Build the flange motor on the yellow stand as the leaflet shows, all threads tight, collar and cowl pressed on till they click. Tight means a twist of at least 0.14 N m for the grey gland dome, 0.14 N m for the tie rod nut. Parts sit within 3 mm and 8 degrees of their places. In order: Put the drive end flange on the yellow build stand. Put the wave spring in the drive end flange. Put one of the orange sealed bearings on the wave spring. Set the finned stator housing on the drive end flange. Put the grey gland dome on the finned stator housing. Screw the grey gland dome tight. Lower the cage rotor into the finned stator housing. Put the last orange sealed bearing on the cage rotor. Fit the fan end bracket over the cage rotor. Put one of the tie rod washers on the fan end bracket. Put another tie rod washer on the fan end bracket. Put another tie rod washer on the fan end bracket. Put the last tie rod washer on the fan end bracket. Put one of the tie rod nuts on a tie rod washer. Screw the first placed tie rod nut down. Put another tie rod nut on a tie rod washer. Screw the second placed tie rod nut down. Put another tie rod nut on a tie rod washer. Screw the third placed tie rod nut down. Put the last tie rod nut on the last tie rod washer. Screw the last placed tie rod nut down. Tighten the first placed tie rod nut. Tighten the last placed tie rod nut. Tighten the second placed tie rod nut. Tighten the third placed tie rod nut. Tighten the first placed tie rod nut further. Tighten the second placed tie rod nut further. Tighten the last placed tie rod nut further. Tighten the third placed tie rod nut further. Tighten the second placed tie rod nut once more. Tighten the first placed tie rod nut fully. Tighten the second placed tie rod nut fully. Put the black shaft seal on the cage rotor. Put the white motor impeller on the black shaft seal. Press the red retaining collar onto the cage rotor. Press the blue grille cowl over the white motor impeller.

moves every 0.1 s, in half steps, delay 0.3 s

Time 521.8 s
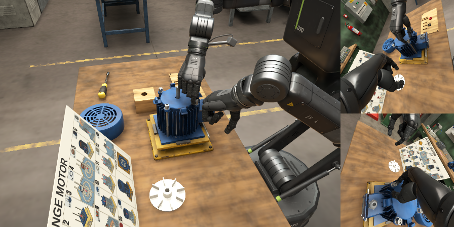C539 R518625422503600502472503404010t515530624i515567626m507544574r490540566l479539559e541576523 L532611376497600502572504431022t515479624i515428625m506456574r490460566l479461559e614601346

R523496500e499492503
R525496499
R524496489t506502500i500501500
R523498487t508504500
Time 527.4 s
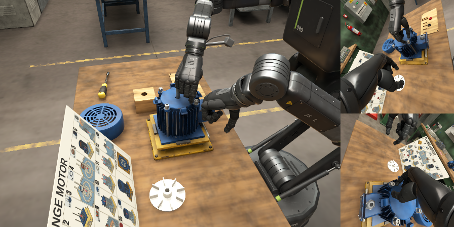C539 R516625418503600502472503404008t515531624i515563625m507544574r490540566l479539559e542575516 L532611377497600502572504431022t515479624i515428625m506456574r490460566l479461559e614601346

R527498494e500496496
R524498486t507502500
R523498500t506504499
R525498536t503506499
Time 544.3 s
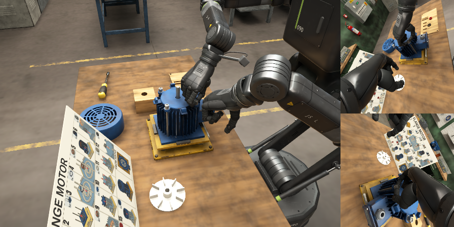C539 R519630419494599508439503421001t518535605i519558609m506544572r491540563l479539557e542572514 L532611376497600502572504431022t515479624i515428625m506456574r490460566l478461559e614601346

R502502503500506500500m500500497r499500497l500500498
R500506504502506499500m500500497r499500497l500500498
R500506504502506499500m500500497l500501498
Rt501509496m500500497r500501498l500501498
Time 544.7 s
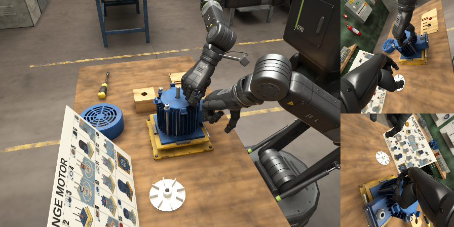C539 R519629419494599508436502423000t518536605i519557607m506544568r491540560l478540554e542572513 L532611376497600502572504431022t515479624i516428625m506456574r490460566l478461559e614601346

R501506506m500500497
Rt501510496l501501498
Rm500501498r500501499
hold
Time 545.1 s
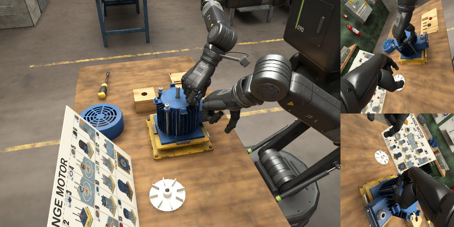C539 R519629419495599509434503425000t518536605i519556607m507544565r490540557l477541552e542572513 L532611376497600502572504431022t515479624i516428625m506456574r490460566l478461559e614601346

Rr499502499
hold
Rt501508496
R500504504t501504498i501496498m500499501r500500501l501499501
R500500504t500500501i500501500m500499502r500499502l501499502
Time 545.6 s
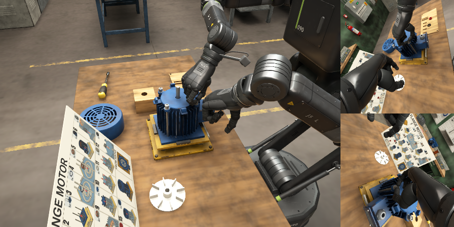C539 R519629419494599508434503425000t518536605i519556607m507545563r491541556l477542551e542572513 L532611376497600502572504431022t515479624i516427625m506456574r490460566l478461559e614601346

R499496503t500498500i500503500m500499503r500498503l501499502
R498492504t500497500i499504500r500499502
R498488504t500496501i499505500
R502488503t500496501i499505501m500500501r500500501l500500501
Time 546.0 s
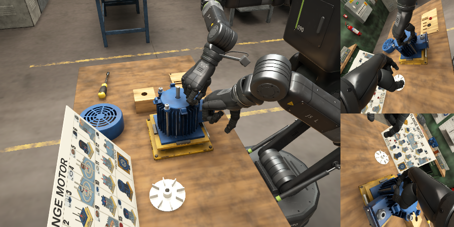C539 R519629419495599509434503425000t518535605i519557607m507544564r490542557l477541552e542572513 L532611376497600502572504431022t515479624i516427625m506456574r490460566l478461559e614601346

R505490501i500504501m499500504r500500502l500500502
Rt500498500i500503501m499500506r500498503l500500503
Rm499500506r500498503l500500503
Rt500499500r500499503l501498503
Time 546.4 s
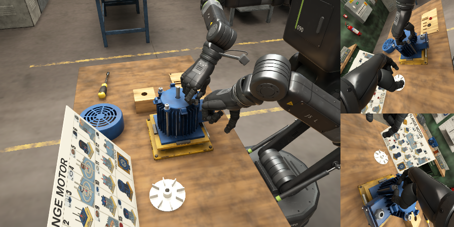C539 R519627419495599509434503425007t518531606i518563607m507544567r490541559l478541553e542571513 L532611376497600502572504431022t515479624i515428625m506456574r490460566l479461559e614601346

Rm500500502r500501504l501499503
Rl501499503
Rm500500501r500501501
Rr500501501
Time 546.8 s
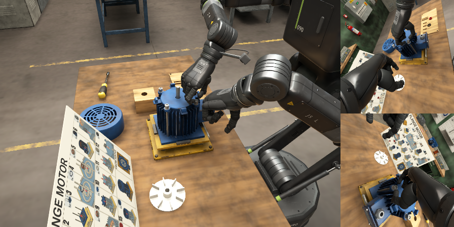C539 R519627419495599509434503425010t518530606i518565608m506544573r490539563l478540557e542571513 L532611376497600502572504431022t515479624i515428625m506456574r490460566l479461559e614601346

hold
R501500502500494500500
R501500502500484500500
R501502502498478501500e498498513
R500504504498478501500
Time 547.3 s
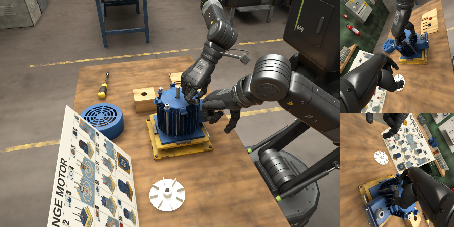C539 R519627419494599509435503424010t518529606i518565608m506544574r490540566l479539560e542571513 L532611376497600502572504431022t515479624i515428625m506456574r490460566l479461559e614601346

R500502504500484500500
hold
hold
R503500501
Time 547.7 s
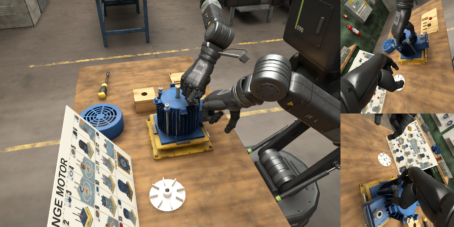C539 R519628419493599508446503416010t518529606i518565608m506544574r490541566l479539560e541571516 L532611376497600502572504431022t515479624i515428625m506456574r490460566l479461559e614601346

R503506501500502500500
R502512503500504500500
R502510503500506500500
R502504503498508501500
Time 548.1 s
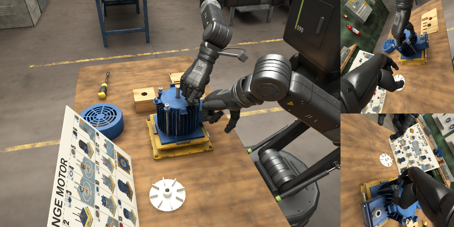C539 R519628419493599508447503415010t518529606i518565608m506544574r490541566l479539560e541571515 L532611376497600502572504431022t515479624i515428625m506456574r490460566l479461559e614601346

hold
hold
hold
hold
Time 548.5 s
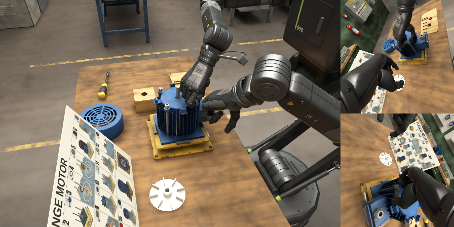C539 R519630419493599508444503417010t518529606i518565608m506544574r490541566l479539560e541572515 L532611376497600502572504431022t515479624i515428625m506456574r490460566l479461559e614601346

hold
R500496504500502500500t500505500i500495500
hold
R502496503
R504496502500502500500t500499500i500499500
Rt500500499i500497498m500500499r500500499l500500499
R503496501t500502498i501495497m500500497r500500497l501500497
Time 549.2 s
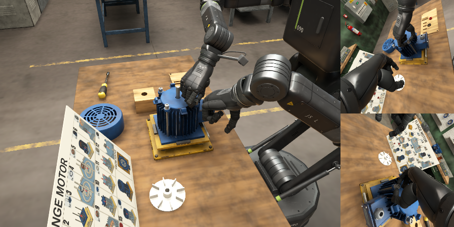C539 R519630419493599508443503418005t518532606i518562608m506544574r490541566l479539560e541572515 L532611376497600502572504431022t515479624i515428625m506456574r490460566l479461559e614601346

Rt500504498
Ri500495498m500500497r499500497l501501497
R504496502m500500497r499500497l501501497
Rm500500497
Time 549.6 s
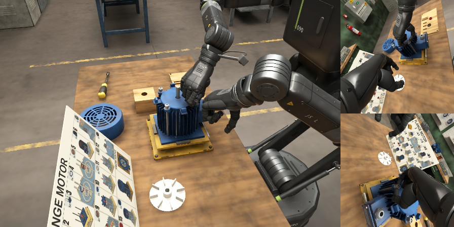C539 R519630419494599508442503419003t518534605i519560608m506544573r491541565l478539559e541572515 L532611376497600502572504431022t515479624i515428625m506456574r490460566l478461559e614601346

Rt500504499i501494498m500500497r500500497l500500498
R502498503500502500500t500505498i501493497m500500497l500500498
R502498503500506500500t501505498m500500497r500501497l500500498
R502498503500508500500t501506497i502492496m500500497r500501497l500501498
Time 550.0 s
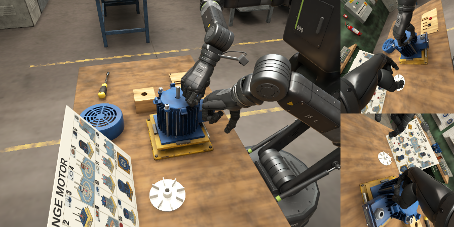C539 R519630419494599508442503419002t518535605i518559608m506544568r490540561l479540555e541572515 L532611376497600502572504431022t515479624i515428625m506456574r490460566l479461559e614601346

R504498502500508500500m500500497
Rm500501498r500501498l500501499
Ri501492496l500501499
hold
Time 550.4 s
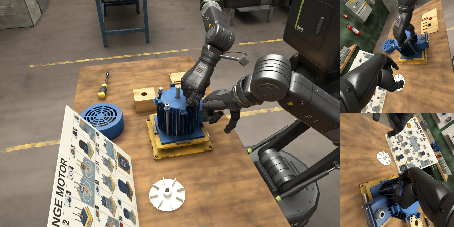C539 R519630419494599508439503421001t518535606i519559608m506544565r490541558l478541552e542572514 L532611376497600502572504431022t515479624i515428625m506456574r490460566l479461559e614601346

Rt501506498r500501499
Rt501507497i501491495
R504500502500502500500t501509496i502489494
R504500502500506500500
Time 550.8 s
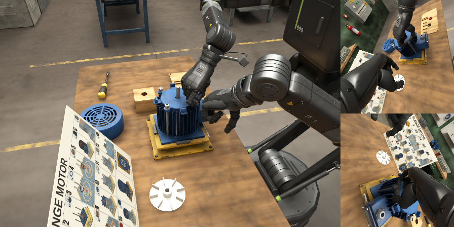C539 R519630419494599508438503422002t518535605i519559608m506545563r490542556l478542551e542572514 L532611376497600502572504431022t515479624i515428625m506456574r490460566l479461559e614601346

R505500504500508500500
R504500502500506500500
hold
hold
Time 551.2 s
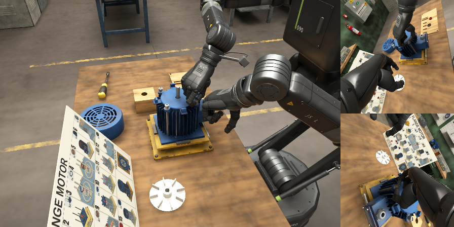C539 R519630419494599508436503423002t518535606i519559608m506545563r490543556l478542551e542572513 L532611376497600502572504431022t515479624i515428625m506456574r490460566l479461559e614601346

R504500502500504500500t501510495i501488493
R504500502500506500500t502511494i502487492
R504500502500508500500i503486492
R504500502500506500500
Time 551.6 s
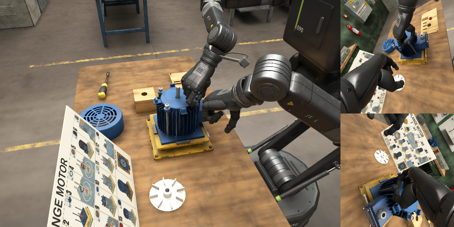C539 R519630419494599509434503425001t518535606i519559608m506545563r490543556l478542551e542572513 L532611376497600502572504431022t515479624i515428625m506456574r490460566l479461559e614601346

R504500502500504500500
Rt501512494
hold
hold
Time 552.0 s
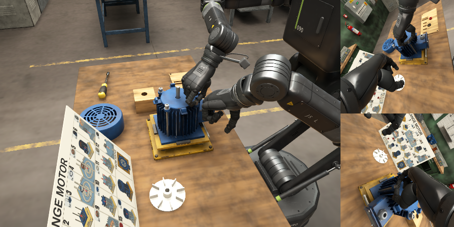C539 R519630419495599509430503428001t518536605i518558608m506545563r490543556l478542551e542572512 L532611376497600502572504431022t515479624i515428625m506456574r490460566l479461559e614601346

R500502504t500509496i502491495
R499498503t500503499i501497499
R499494503t500499500i499500500
R499490503t500498500i499502500m500500501
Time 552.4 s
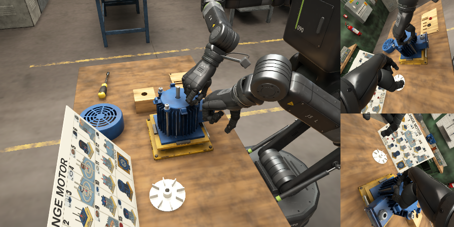C539 R519629419495599509430503429000t519536605i519557607m506545563r490543556l478542551e542572512 L532611376497600502572504431022t515479624i515428625m506456574r490460566l479461559e614601346

R500488504t500497501i499503500r500500501
R500488504t500497501i500503500
Rt500495501i500506500m500499502r500499502l500499501
Rt499496500i499505500m500499505r500498504l501497503
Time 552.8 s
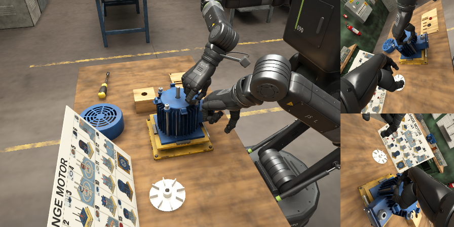C539 R519628419495599509430503429002t519534606i518558607m506545564r490543556l478542551e542571512 L532611376497600502572504431022t515479624i515428625m506456574r490460566l479461559e614601346

Rm500500506r500499503l500499504
Rm500500506r500499507l500499503
Rm500500505
Rl500500503
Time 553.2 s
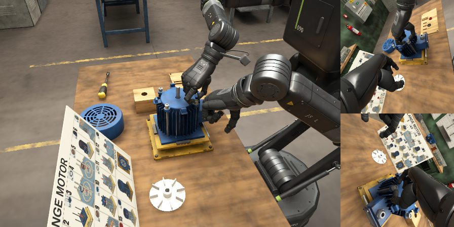C539 R519627419495599509430503429010t518529606i518564607m506544568r490541559l479540554e542571512 L532611376497600502572504431022t515479624i515428625m506456574r490460566l479461559e614601346

Rr500500502
Rm500500501l500500503
Rm500500501r500500501
R504508502500496500500
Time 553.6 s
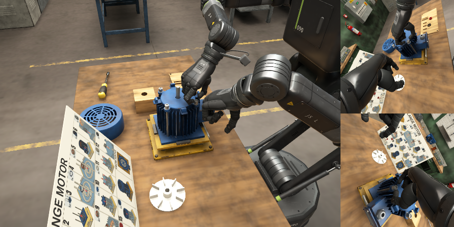C539 R519627419495599509430503429010t518529606i518565607m506544573r490541565l478540557e542571512 L532611376497600502572504431022t515479624i515428625m506456574r490460566l479461559e614601346

R505516504499492498500l501500501
R503512505499496498500
R500502504500504500500
hold
R503498501
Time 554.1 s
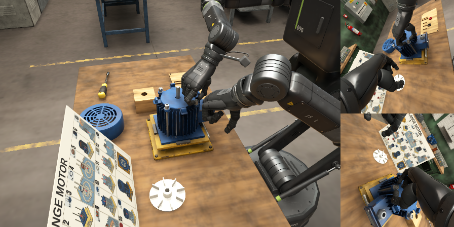C539 R519629419495599509432503427010t518529606i518565608m506544574r490541566l478540559e542572512 L532611376497600502572504431022t515479624i515428625m506456574r490460566l479461559e614601346

hold
hold
hold
R500498504
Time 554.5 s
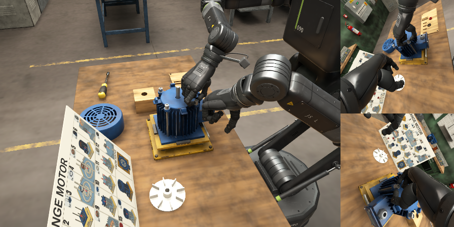C539 R519630419495599509431503428010t518529606i518565607m506544574r490541566l479540559e542572512 L532611376497600502572504431022t515479624i515428625m506456574r490460566l479461559e614601346

R500500504
hold
hold
hold
hold
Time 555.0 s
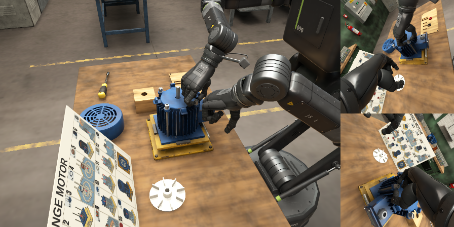C539 R519630419495599509431503428010t518529606i518565607m506544574r490541566l479540559e542573512 L532611376497600502572504431022t515479624i515428625m506456574r490460566l479461559e614601346

hold
Rt500505500i501495500
hold
R503498501498502501500
Rt500502500i500498500
R504498502500502500500t500498499
Rt500500498i500497498m500500498r500500498l500500498e500492496
R502498503t501502498i501495498m500500497r500500497
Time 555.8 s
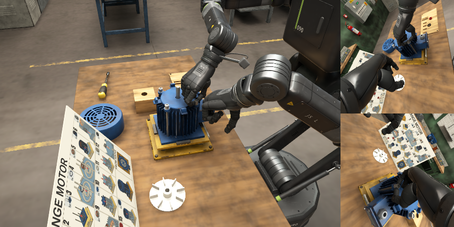C539 R519630419495600508430503429004t518534606i518561608m506544574r490541566l479540559e542573512 L532611376497600502572504431022t515479624i515428625m506456574r490460566l479461559e614601346

Rm500500497l501500497
Rt500503500m500500497r500500497
Ri501495498m500500497r500500497l501501498
Rm500500497l500500498
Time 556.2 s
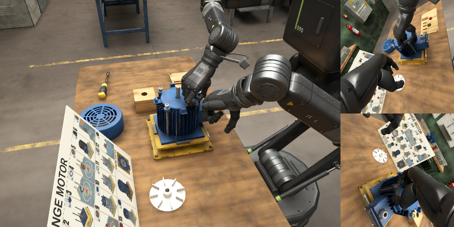C539 R519630419495600509430503429002t518534605i519559607m507544572r490540564l478540558e542572512 L532611376497600502572504431022t515479624i516428625m506456574r490460566l478461559e614601346

R502498503t500502499m500500497r500500497l500500498
Rm500500497l500500498
Ri500495498m500500497r500500497l500501498
R502498503500502500500t500504498i500493497m500500497r499501498l500501498
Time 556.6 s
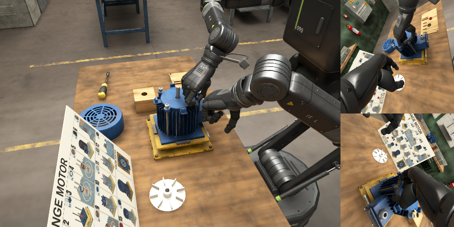C539 R519630419495600509430503429002t518535605i519559608m507544568r491540561l479540555e542572512 L532611376497600502572504431022t515479624i515428625m506456574r490460566l479461559e614601346

R500498504500504500500l500501498
R500498504500506500500t500505498i501492496m500501498r499501499
R500498504500508500500r500501499l500501499
Rr500501499
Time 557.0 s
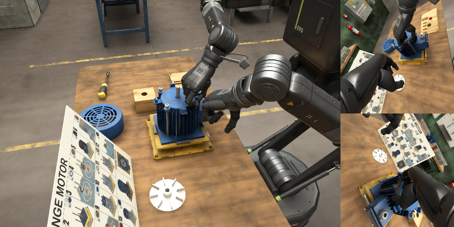C539 R519630419495600509429503429001t518535605i518559608m507544565r491540558l478541553e542572512 L532611376497600502572504431022t515479624i516428625m506456574r490460566l478461559e614601346

Rr500501499
Rr500501499
hold
hold
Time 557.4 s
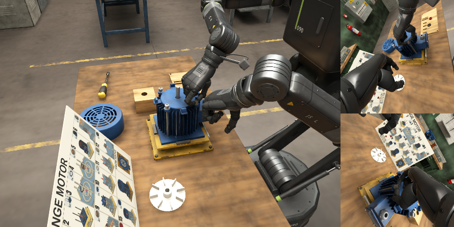C539 R519630419496600509427503432002t518535605i518559608m507545563r490542556l478542551e542572511 L532611376497600502572504431022t515479624i515428625m506456574r490460566l479461559e614601346

R500498504501504502500
R500498504500508500500
R500498504500510500500t501506498
R500498504500510500500
hold
R502498503498504501500
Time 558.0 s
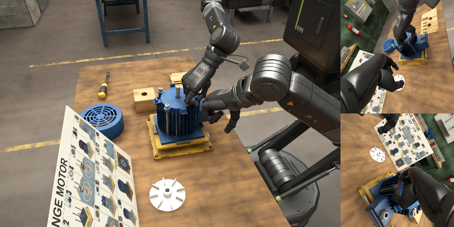C539 R519630419496599509424503435001t518535605i518558608m507545563r490543556l478542551e542572510 L532611376497600502572504431022t515479624i515428625m506456574r490460566l479461559e614601346

R501500506500502500500
Ri501494498
R502502503
R502504503
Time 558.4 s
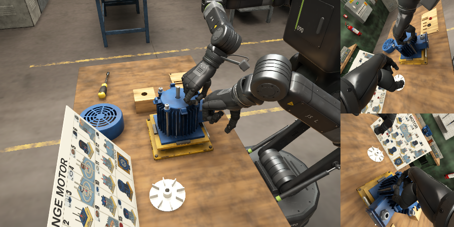C539 R519629419496599509422503438001t518535605i519557607m507545563r490543556l477542551e542572510 L532611376497600502572504431022t515479624i516428625m506456574r490460566l478461559e614601346

Ri501493497
Rt500507498
hold
hold
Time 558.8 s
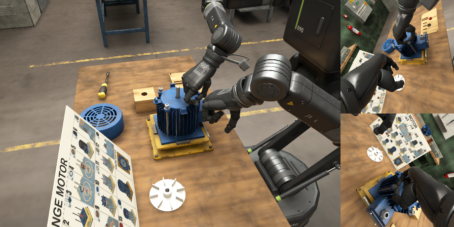C539 R519629419496599510421503438001t518535605i519557607m507545563r490543556l477542551e542572509 L532611376497600502572504431022t515479624i516427625m506456574r490460566l478461559e614601346

R503506505500508500500t501507497
R503508505500516500500
R503506505500518500500
R503506505500520500500
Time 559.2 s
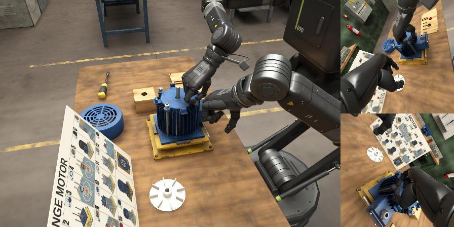C539 R519629419496599509421503439001t517535606i519556607m507545563r490543556l477542551e542572509 L532611376497600502572504431022t515479624i516427625m506456574r490460566l478461559e614601346

R503506505500520500500
R503508505502518499500
R504506502502512499500
R504504502
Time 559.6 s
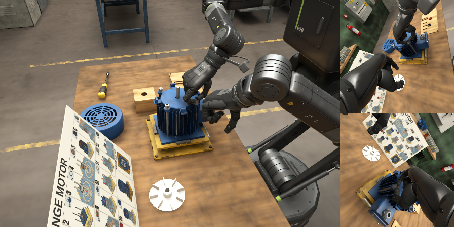C539 R519629420497599509414502450001t518535605i518558608m507545563r490543556l477542551e543572506 L532611376497600502572504431022t515479624i516428625m506456574r490460566l478461559e614601346

hold
hold
R504504502499508498500
R505502501499516498500
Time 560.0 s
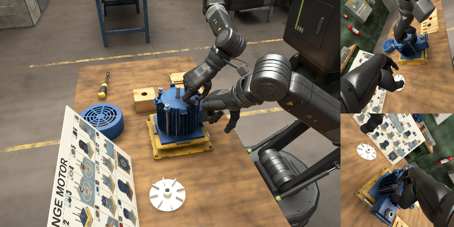C539 R519629420498599510410503456001t517535606i518558608m507545563r490543556l478542551e543572505 L532611376497600502572504431022t515479624i515428625m506456574r490460566l479461559e614601346

R505502501500520500500
R505502501500518500500
R505500501500518500500
R505500501500518500500
R505500501500512500500
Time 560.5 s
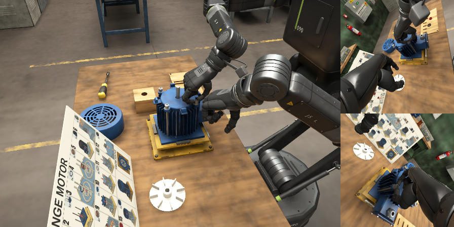C539 R519630420499599510406503466002t517535606i518558608m507545563r490543556l478542551e544573502 L532611376497600502572504431022t515479624i515428625m506456574r490460566l479461559e614601346

hold
hold
R503502501500504500500t503509496i502490495
R503502501500508500500t503510496
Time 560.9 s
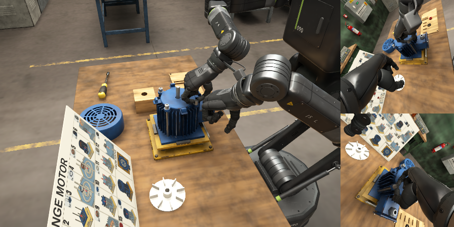C539 R519629420500599510403503475002t516535606i518558608m507545563r490543556l478542551e544573500 L532611376497600502572504431022t515479624i515428625m506456574r490460566l479461559e614601346

R504502500500510500500t503510495
R504502500500508500500
R504502500500506500500t502510496i502490495
hold
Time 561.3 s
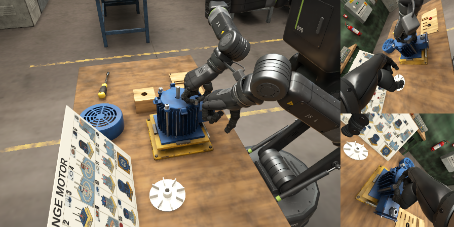C539 R519630420500599510402503479002t516535606i518558608m507545563r490543556l478542551e545573499 L532611376497600502572504431022t515479624i515428625m506456574r490460566l479461559e614601346

hold
R503504501499502498500
R503504501499506498500t502510495i502489494
R504504500500510500500
